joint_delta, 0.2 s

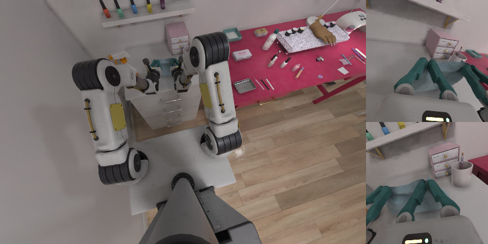R joints -3 41 8 120 12 -69 -9, 585 -122 131, 100 -3 -7, -3 -100 0, 2. L joints -7 47 16 109 -1 -61 -11, 604 -20 132, 94 -32 -7, -32 -95 0, 2. Torso joints 559. Camera -3 -15 675, 35 -10 -93, -26 -96 0

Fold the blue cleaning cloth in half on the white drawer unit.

R500500500500500500500498 L500500500500500500500498
